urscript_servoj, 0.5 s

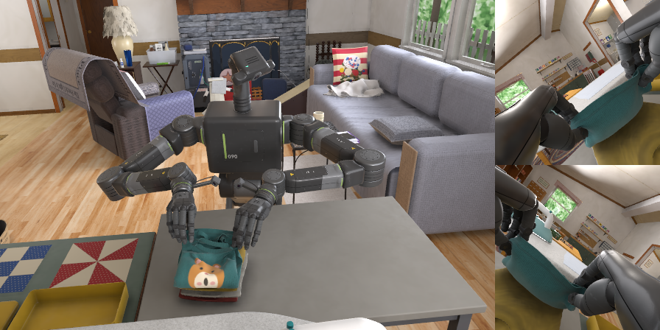R joints 70 44 -63 124 9 -67 65, 579 -104 935, 61 13 -78, 76 17 63, 0, tips 14 36 125, 19 52 126, 1 52 126, -13 47 121, -28 49 109. L joints 93 39 -91 117 7 -57 88, 588 27 927, 58 -28 -76, -73 24 -64, 1, tips 16 -36 125, 21 -52 126, 4 -52 125, -12 -47 121, -28 -49 110. Torso joints 184. Base. Camera 1415 147 1547, -90 -9 -42, -8 100 -4
servoj([1.2264, 0.7624, -1.0997, 2.1631, 0.1589, -1.1750, 1.1330]) # right
rq_move(254) # right
set_thumb([0.014, 0.036, 0.125]) # right
set_index([0.019, 0.052, 0.126]) # right
set_middle([0.001, 0.052, 0.126]) # right
set_ring([-0.013, 0.047, 0.121]) # right
set_little([-0.028, 0.049, 0.109]) # right
servoj([1.6176, 0.6774, -1.5940, 2.0441, 0.1177, -0.9897, 1.5421]) # left
rq_move(252) # left
set_thumb([0.016, -0.036, 0.125]) # left
set_index([0.021, -0.052, 0.126]) # left
set_middle([0.004, -0.052, 0.125]) # left
set_ring([-0.012, -0.047, 0.121]) # left
set_little([-0.028, -0.049, 0.110]) # left
set_torso([0.184])
set_base([0.000, 0.000, 0.0000])

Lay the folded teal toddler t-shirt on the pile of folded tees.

servoj([1.1459, 0.7804, -1.1140, 2.2270, 0.0520, -1.1934, 1.1839]) # right
rq_move(255) # right
set_thumb([0.018, 0.065, 0.112]) # right
set_index([0.020, 0.034, 0.119]) # right
set_middle([0.005, 0.042, 0.122]) # right
set_ring([-0.013, 0.048, 0.121]) # right
servoj([1.5823, 0.6882, -1.6266, 2.1027, 0.0402, -1.0382, 1.5688]) # left
rq_move(255) # left
set_thumb([0.018, -0.064, 0.113]) # left
set_index([0.019, -0.035, 0.119]) # left
set_middle([0.005, -0.044, 0.122]) # left
set_ring([-0.012, -0.046, 0.121]) # left
set_base([0.000, 0.000, 0.0002])
